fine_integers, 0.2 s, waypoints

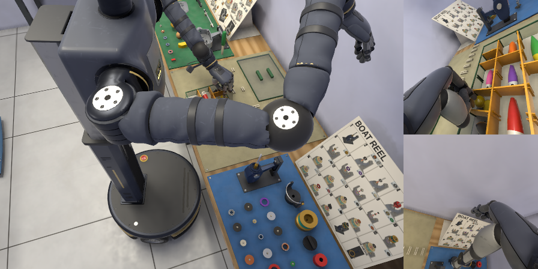R 592 -9 1282, 0 0 -100, 100 0 0, 96, tips 15 -12 123, 21 106 124, 4 106 125, -13 107 122, -28 104 102. L 358 247 806, 22 -17 -96, -74 61 -28, 0, tips 21 -44 80, 17 -48 125, 6 -43 75, -10 -40 67, -22 -39 60. Base. Camera 229 -564 1764, 2 53 -85, 100 0 3
59243,-868,128220,22213,22215,-6,9600,1497,-1198,12308,2111,10564,12424,396,10618,12530,-1254,10668,12163,-2815,10435,10223,35796,24653,80553,-12825,27069,-3788,0,2086,-4425,8012,1715,-4800,12456,576,-4346,7456,-999,-3980,6662,-2224,-3917,6021,0,0,0

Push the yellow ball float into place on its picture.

59234,-871,128221,22213,22216,-3,9600,1493,-1193,12310,2112,10562,12425,394,10616,12531,-1256,10666,12164,-2816,10434,10224,35585,24643,80338,-12824,27071,-3775,0,2084,-4433,8007,1698,-4796,12490,574,-4346,7448,-1001,-3980,6653,-2223,-3918,6014,3,15,-1
